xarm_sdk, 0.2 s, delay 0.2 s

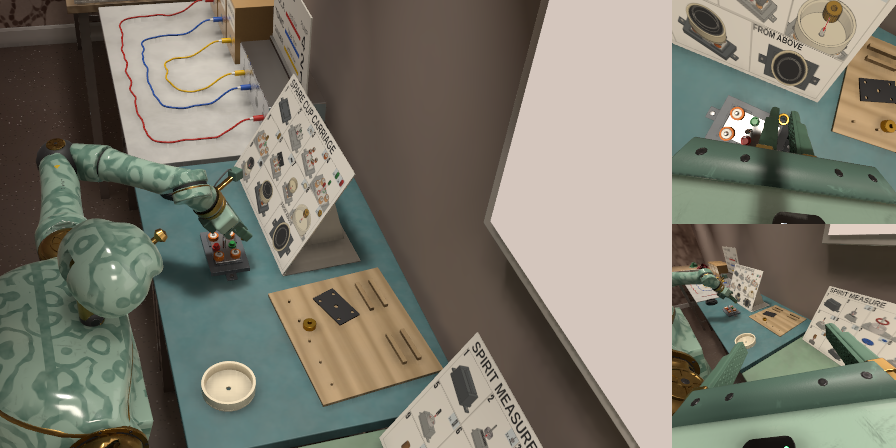R 261 -312 326, 68 70 -22, 73 -63 24, 110. L 475 415 96, 58 11 -81, 18 -98 0, 14. Base. Camera 87 -950 1347, 31 69 -65, 94 -34 8
right.set_servo_cartesian([261.0, -312.2, 325.6, 132.4, -71.0, 95.2])
right.set_gripper_position(850)
left.set_servo_cartesian([475.3, 414.8, 95.6, -179.7, -36.1, 9.9])
left.set_gripper_position(112)
base.move(0.0, 0.0, 0.0)

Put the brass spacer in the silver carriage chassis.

right.set_servo_cartesian([261.2, -312.5, 325.5, 132.4, -71.0, 95.2])
left.set_servo_cartesian([441.9, 455.3, 84.7, -179.6, -36.1, 11.7])
left.set_gripper_position(0)
base.move(0.0, -0.1, 0.0)
